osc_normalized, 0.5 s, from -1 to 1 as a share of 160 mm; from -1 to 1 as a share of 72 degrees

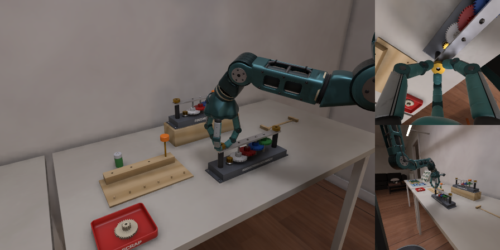R 397 178 907, 0 0 -100, -97 -24 0, 20, tips 0 -17 151, 17 10 151, -15 9 151. Base. Camera -151 546 1257, 83 -39 -40, -44 -90 -3

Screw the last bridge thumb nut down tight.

[-0.004, 0.002, -0.001, 0.004, 0.003, -0.422, 0.77, 0.000, 0.023, -0.026, -0.027, -0.014, -0.041, 0.028, -0.012, -0.037, 0.000, 0.000, 0.000]
